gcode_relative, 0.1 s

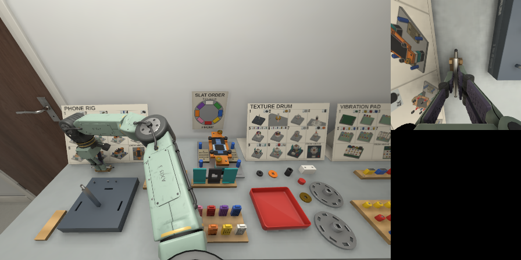R 673 457 29, 0 0 -100, -100 0 0, 8. Base. Head 0 36. Camera 244 0 558, 81 0 -59, 0 -100 0

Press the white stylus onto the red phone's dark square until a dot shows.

G91 G1 X0.0 Y0.0 Z0.0 A0.0 B0.0 C0.0 S0.0
